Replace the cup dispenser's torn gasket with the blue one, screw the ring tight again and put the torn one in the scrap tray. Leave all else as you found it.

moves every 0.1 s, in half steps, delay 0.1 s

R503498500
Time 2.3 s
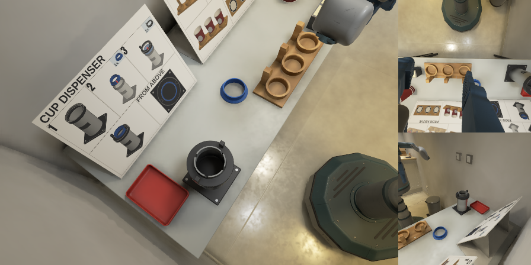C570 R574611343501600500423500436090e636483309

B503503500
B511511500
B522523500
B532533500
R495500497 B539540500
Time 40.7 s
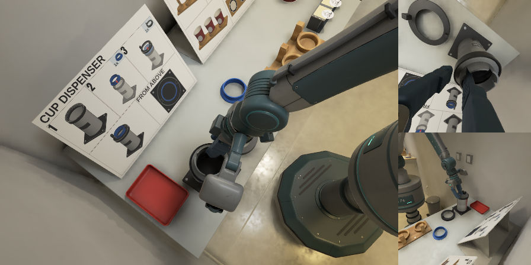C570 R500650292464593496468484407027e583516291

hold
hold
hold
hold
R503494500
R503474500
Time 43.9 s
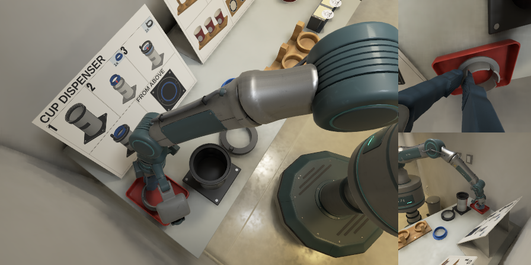C570 R454684276478594472543484411006e546569291

R503508500
hold
hold
hold
R503500497501500502510
R505498496501500502508
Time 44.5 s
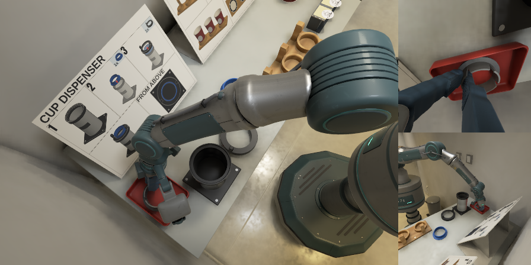C570 R454687276478593472543483411006e546571291

R506496495
R505490496
R503476497
R507460502
R522446526
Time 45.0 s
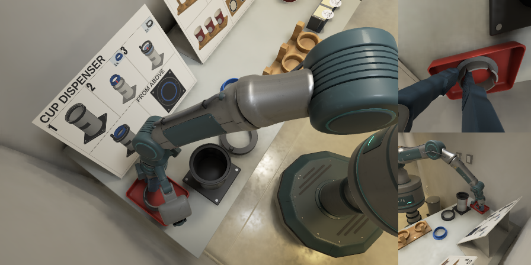C570 R454686276478594472543484411014e546569290

R542442553502500499500
R561456585503502497500
R574476600
R582492609505500496500
R583494611505500496500
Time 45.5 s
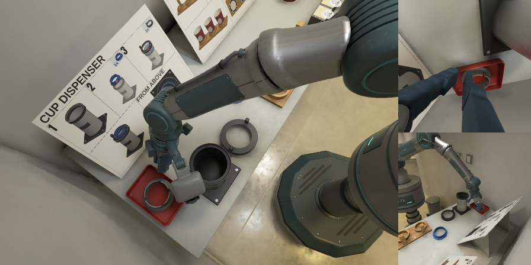C570 R465675291478594474542485410014e553554298

R582496609505500496500
R583498611505502496500
R583500611503502495500
R582500609503502495500
R580500610506500495500
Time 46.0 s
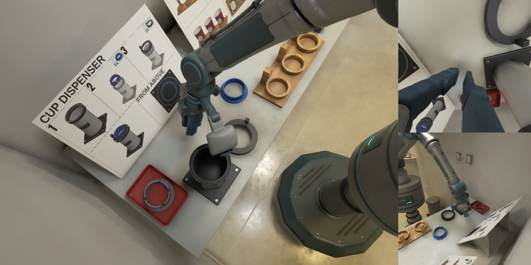C570 R485675318480595477541486410014e561545313

R583502611506500495500
R583502611505502496500
R583504611505502496500
R580504608505502496500
R575504601505500496500
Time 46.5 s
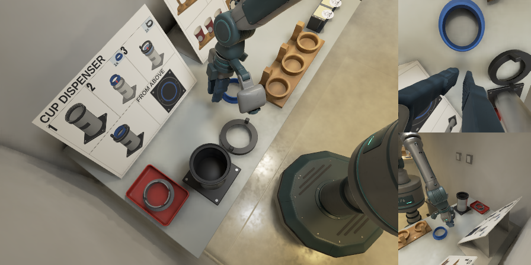C570 R505676346482596480539488409014e571541328

R559502579505500496500
R541502552
R522500526503502497500
R512498514
R505498506
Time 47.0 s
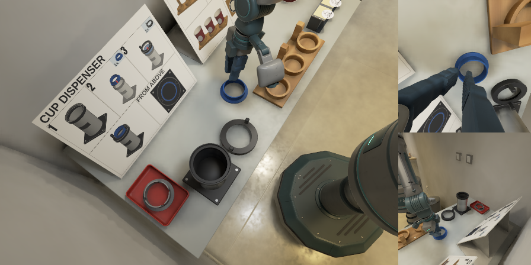C570 R517677364484597482539489408014e577541338

hold
R503498500
hold
hold
R497508490500500500513
R490522482
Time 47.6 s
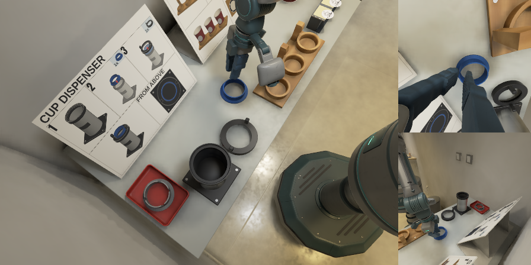C570 R518677365485597483538490408014e577541338

R490538485
R495544497
R497540505
R496526508
R500512506
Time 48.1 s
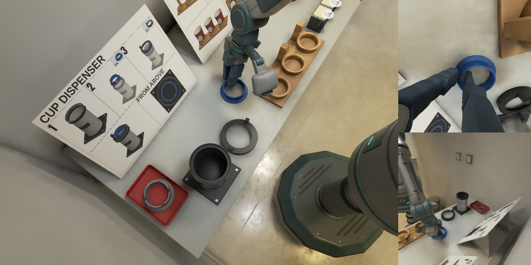C570 R515687363485597483538489408015e573548339

hold
hold
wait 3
R503496500500500500473
hold
hold
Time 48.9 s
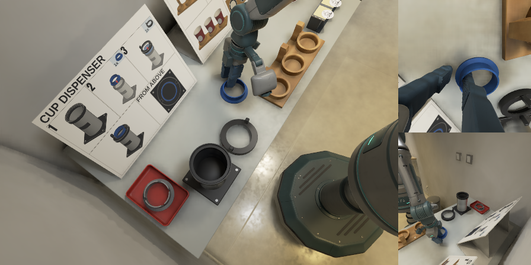C570 R515688364485597483538490408027e572549340

hold
hold
hold
R502486499
R502464499
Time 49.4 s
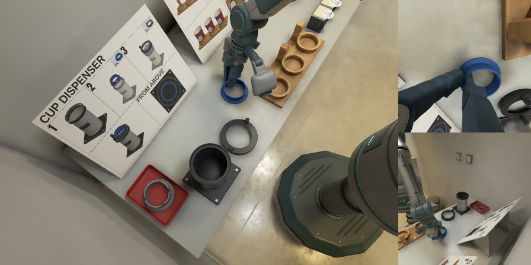C570 R515688364485597483538490408005e572549340

R499432490500502500500
R498406473500506500500
R493394448500514500500
R485398424500522500500
R481410406497526500500
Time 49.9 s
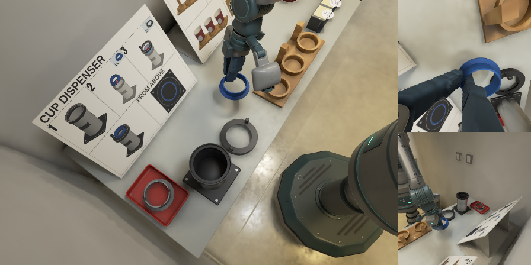C570 R514669357483597484532490406005e577536333

R478422396497528500500
R478432390497530500500
R479438385498532501500
R476446382498534501500
R476450379497534500500
